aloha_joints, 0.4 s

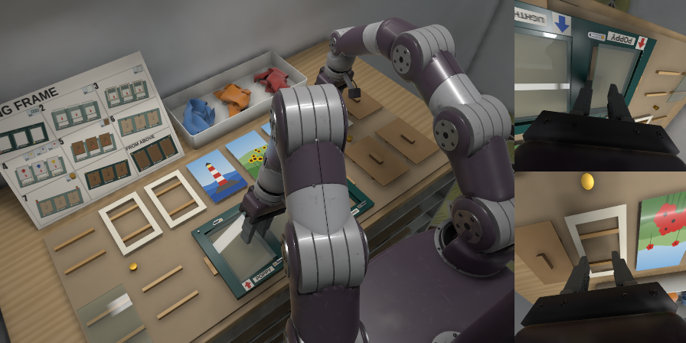R joints 13 48 13 63 2 49 -15, 597 -307 66, 13 0 -99, -1 100 0, 42. L joints -27 30 10 115 -30 38 53, 375 104 51, -1 35 -94, -1 94 35, 30. Torso joints 655. Base. Camera -20 348 849, 53 -35 -78, -57 -82 -2
[-0.475, 0.530, 0.179, 2.006, -0.515, 0.667, 0.930, 0.32, 0.228, 0.846, 0.220, 1.095, 0.041, 0.853, -0.268, 0.44, 0.655, 0.000, 0.000, 0.000]

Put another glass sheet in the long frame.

[-0.496, 0.547, 0.182, 1.988, -0.508, 0.663, 0.947, 0.33, 0.228, 0.846, 0.220, 1.095, 0.041, 0.853, -0.268, 0.44, 0.655, 0.000, 0.000, 0.000]
